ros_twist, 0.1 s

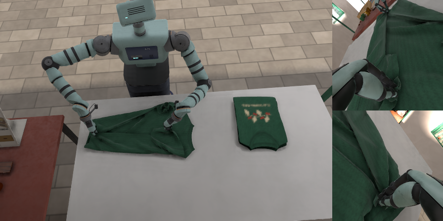R 494 -323 25, -6 -2 -100, 95 32 -6, 0, tips 12 34 106, 19 41 105, 5 43 106. L 499 135 35, -2 5 -100, -45 89 5, 0, tips 12 -31 106, 18 -41 105, 6 -43 107. Base. Camera 1093 134 1284, -50 -1 -87, 5 100 -4

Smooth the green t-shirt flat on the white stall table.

right_twist: {linear: {x: 0.000, y: 0.000, z: 0.000}, angular: {x: 0.00, y: 0.00, z: 0.00}}
right_gripper: {position: 0.001}
right_thumb: {thumb_x: 0.000, thumb_y: 0.000, thumb_z: 0.000}
right_index: {index_x: 0.000, index_y: 0.000, index_z: 0.000}
right_middle: {middle_x: 0.000, middle_y: 0.000, middle_z: 0.000}
left_twist: {linear: {x: -0.045, y: 0.005, z: -0.021}, angular: {x: 0.00, y: 0.00, z: 0.00}}
left_gripper: {position: 0.000}
left_thumb: {thumb_x: 0.000, thumb_y: 0.000, thumb_z: 0.000}
left_index: {index_x: 0.000, index_y: 0.000, index_z: 0.000}
left_middle: {middle_x: 0.000, middle_y: 0.000, middle_z: 0.000}
cmd_vel: {linear: {x: 0.000, y: 0.000}, angular: {z: 0.00}}
